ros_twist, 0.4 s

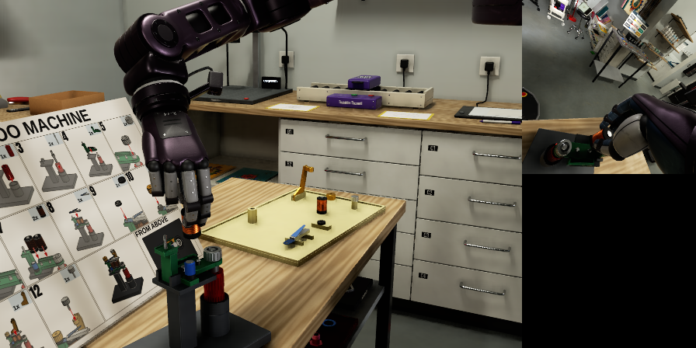R 473 63 183, -3 -4 -100, -31 95 -3, 13, tips 15 24 105, 20 50 105, 5 50 104, -9 36 48, -18 35 43. Base. Camera 435 683 402, -6 -96 -27, -100 7 0

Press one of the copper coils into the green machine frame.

twist: {linear: {x: -0.012, y: -0.035, z: -0.018}, angular: {x: 0.01, y: 0.00, z: 0.00}}
gripper: {position: 0.000}
thumb: {thumb_x: 0.000, thumb_y: 0.000, thumb_z: 0.000}
index: {index_x: 0.000, index_y: 0.000, index_z: 0.000}
middle: {middle_x: 0.000, middle_y: 0.000, middle_z: 0.000}
ring: {ring_x: 0.000, ring_y: 0.000, ring_z: 0.000}
little: {little_x: 0.000, little_y: 0.000, little_z: 0.000}
cmd_vel: {linear: {x: 0.000, y: 0.000}, angular: {z: 0.000}}
